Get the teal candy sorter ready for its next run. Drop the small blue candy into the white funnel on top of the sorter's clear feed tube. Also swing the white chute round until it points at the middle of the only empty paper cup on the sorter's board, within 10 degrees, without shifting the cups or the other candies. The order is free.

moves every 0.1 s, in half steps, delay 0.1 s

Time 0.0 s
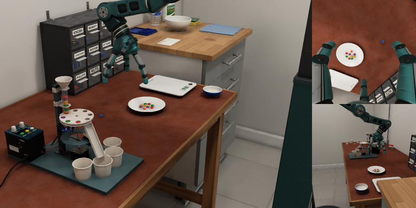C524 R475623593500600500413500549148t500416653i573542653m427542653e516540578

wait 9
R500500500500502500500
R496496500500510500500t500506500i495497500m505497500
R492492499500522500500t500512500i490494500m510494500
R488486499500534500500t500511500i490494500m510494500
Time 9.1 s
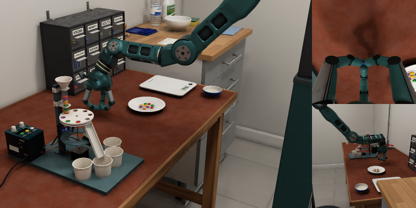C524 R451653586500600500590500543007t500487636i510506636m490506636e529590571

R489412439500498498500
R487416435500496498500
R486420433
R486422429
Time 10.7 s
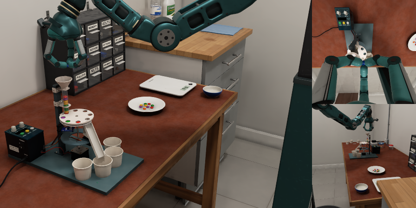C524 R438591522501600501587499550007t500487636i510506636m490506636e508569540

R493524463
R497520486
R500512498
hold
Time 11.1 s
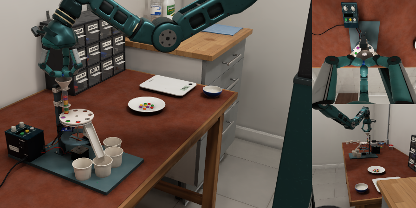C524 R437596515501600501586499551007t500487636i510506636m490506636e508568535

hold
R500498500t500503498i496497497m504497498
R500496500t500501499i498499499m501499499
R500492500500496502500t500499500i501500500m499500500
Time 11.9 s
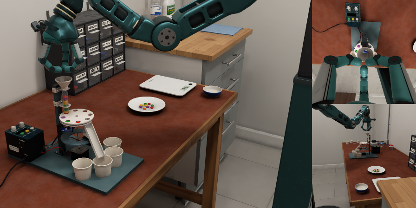C524 R438590514499600499582501557011t500485636i511507636m489506636e508568535

R554438458497470508500t500486501i513508501m487508501
R571460446497468508500t500484504i515509504m485509504
R579482440498468506500t500485509i516509511m484509511
R581508439498468504500t500483514i513507513m487507513
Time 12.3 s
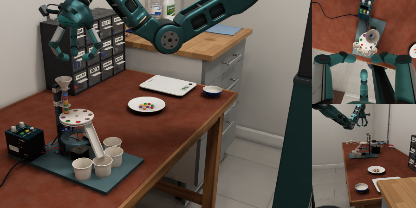C524 R450579505493600496567508574045t500468639i526515639m474515639e509569532

R575530442498468506500t500483511i512507509m488507509
R562558453496468506500t500482506i516509506m484509506
R547580466496468506500t500484502i517510503m483510503
R528594478496468506500t500483500i518510502m482510502
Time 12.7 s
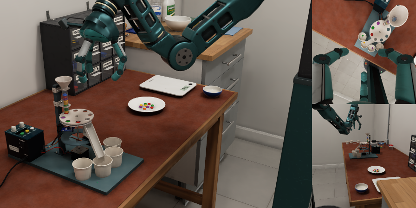C524 R464587493489599492547512587089t500445653i545526652m455526652e519580528

R515598489498468506500t500484499i516509500m484509500
R506586497498474504500t500481500i516509500m484509500
R502564498498482504500i514508499m485508499
R500540500498488504500
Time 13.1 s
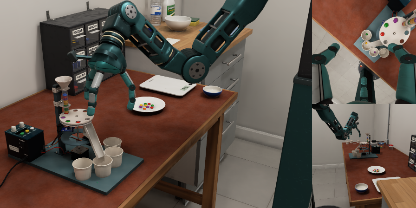C524 R467606491487598488528515595138t500422653i567538653m434538653e529591532

R500520500t500495500m496502500
R500506500t500496499
Rt500499499
hold
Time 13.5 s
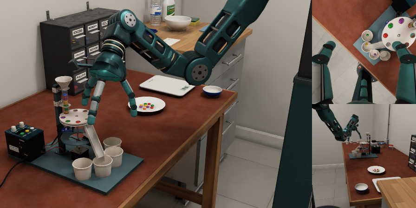C524 R467610491486598487524516596148t500415652i573542652m427542652e531593533

hold
R508510495500494496500
R519522488503490492500
R530534480503486488500
R538544475503482484500
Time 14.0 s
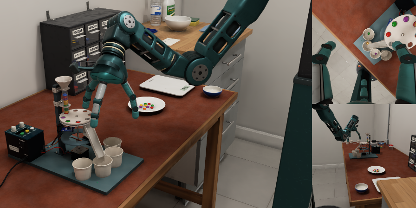C524 R469613490489599487521515597148t500416652i573542652m427542652e532594533

R543550471505480482500
R545552472505478482500
R536556479505480482500
R523558488503482484500
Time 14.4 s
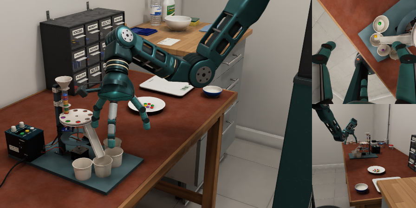C524 R478623484503599490508509599148t500416652i573542652m427542652e533594530

R508546499501488490500
R497534508
R491524511
R491518511500500500500
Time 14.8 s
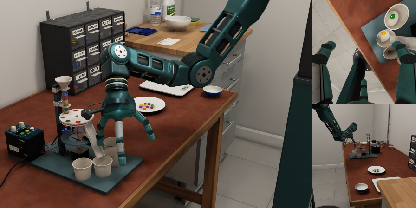C524 R481633483512599493499507600148t500416652i573542652m427542652e533594530

R493512507
R498508504
R502504504
R505500506
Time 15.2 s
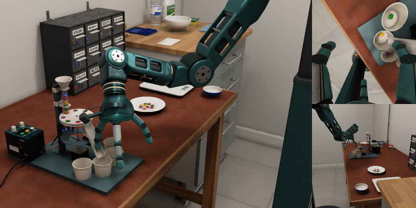C524 R480636485512599493499507600148t500416652i573542652m427542652e533594531

R509498511
R513500517
R516500523
R514500525
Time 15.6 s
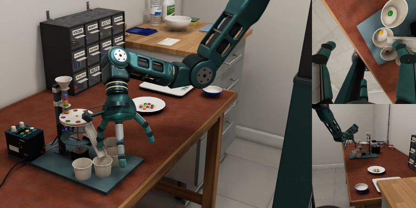C524 R482637487512599493499507600148t500416652i573542652m427542652e535596532

R512500529i501500500
R507502531
R503502530
R500502530
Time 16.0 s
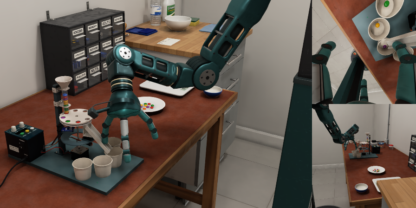C524 R484637493512599493499507600148t500416652i573542652m427542652e537598535

R496500530i500500501
R492500529
R490500525
R488500521
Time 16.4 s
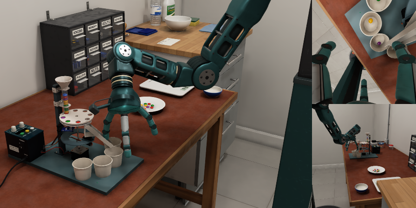C524 R484637499512599493499507600148t500416652i572542653m427542652e538599538

R491500513i501501499
R493500509
hold
R498500502i502501499
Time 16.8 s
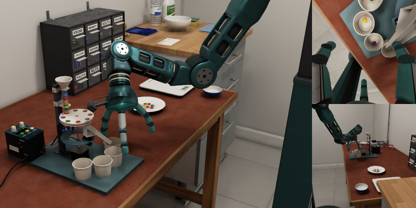C524 R482637503512599493499507600148t500416652i572542653m427542652e537598539

hold
hold
Ri501501499
R502498500
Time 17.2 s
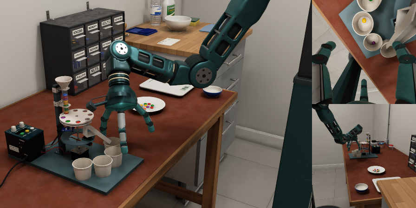C524 R481637503512599493499507600148t500416652i573542653m427542652e536598539

R510484503
R518466505500500502500
R530446506495500510500i499500500
R538430505493500515500
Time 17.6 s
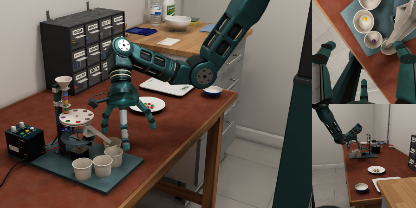C524 R483633504511599493499507600148t500416652i574543652m427542652e537599540

R544422500490500519500
R543424494490500521500
R537438489490500519500
R527456488493498513500
